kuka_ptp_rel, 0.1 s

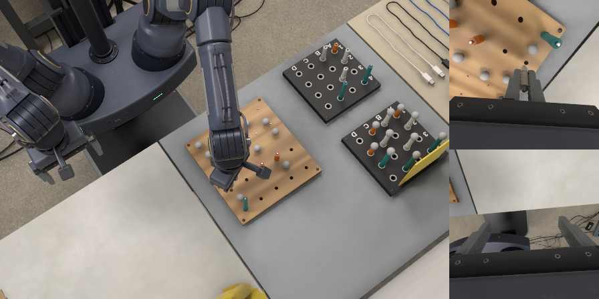R joints -11 4 4 94 -20 87 16, 385 -226 1059, 0 0 -100, 0 -100 0, 110. L joints -19 48 -1 71 -20 68 52, 559 69 882, 0 0 -100, 43 -90 0, 11. Torso joints 430. Base. Camera 939 -141 2063, -36 19 -92, 56 83 -5

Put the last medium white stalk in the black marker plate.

L: PTP_REL {A1 1.07, A2 -2.75, A3 -0.18, A4 2.03, A5 0.00, A6 0.29, A7 -1.39}
L: GRIP(0.0)
